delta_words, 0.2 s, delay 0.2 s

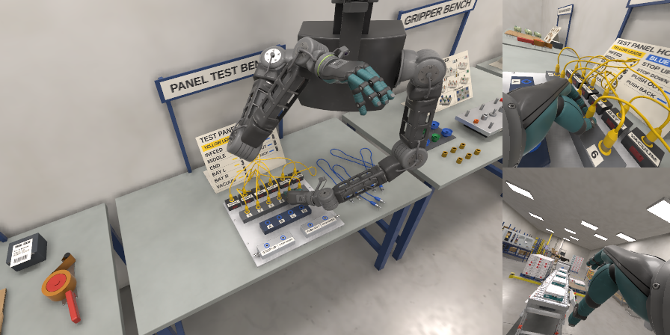R 244 371 586, 46 65 -61, 12 -72 -68, 96, tips 15 -12 123, 21 106 124, 4 106 125, -13 107 122. L 93 1052 950, -20 61 76, 98 9 18, 5, tips 21 -34 123, 16 -62 125, 7 -46 62, -10 -43 56. Base. Camera 1109, -6 68 73, 100 9 0

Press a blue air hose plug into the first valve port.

R right 0 L right 0 tipaway 0 open 9t495508501i499495500m499502511r500503509 B500500500
